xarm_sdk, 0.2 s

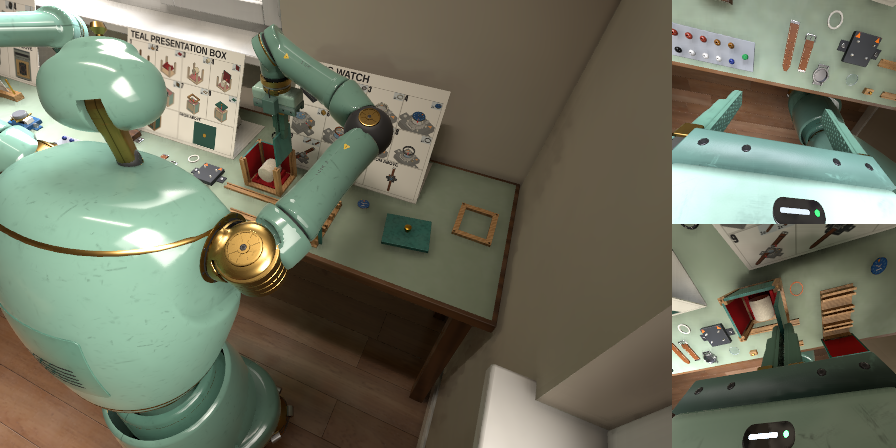R 541 -56 184, -1 0 -100, 1 -100 0, 4. L 377 348 209, 0 0 -100, 0 -100 0, 110. Base. Camera -121 -505 749, 60 26 -76, 42 -91 2
right.set_servo_cartesian([541.3, -55.9, 184.1, 180.0, 0.7, 0.6])
right.set_gripper_position(29)
left.set_servo_cartesian([377.4, 348.4, 208.7, -180.0, 0.0, 0.1])
left.set_gripper_position(850)
base.move(0.0, 0.0, 0.0)

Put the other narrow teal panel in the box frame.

right.set_servo_cartesian([541.9, -55.7, 177.7, 180.0, 0.7, 0.7])
right.set_gripper_position(0)
base.move(-0.1, 0.0, 0.0)
